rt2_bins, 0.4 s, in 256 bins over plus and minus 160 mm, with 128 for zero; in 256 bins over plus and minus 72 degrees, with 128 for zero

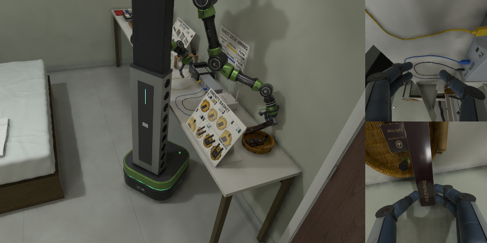R 107 -773 126, 29 -13 -95, 65 76 9, 25, tips 0 -21 144, 12 22 146, -12 22 146. L 311 -55 122, -44 -34 -83, 60 -80 1, 52, tips 0 35 145, 12 -35 146, -12 -34 146. Base. Camera -1458 -892 1208, 71 34 -62, 48 -87 8

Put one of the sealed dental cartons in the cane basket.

0 129 128 120 128 128 128 233 128 128 128 128 128 128 128 128 128 128 128 128 128 128 128 149 128 128 128 128 128 128 128 128 128 128 128 128
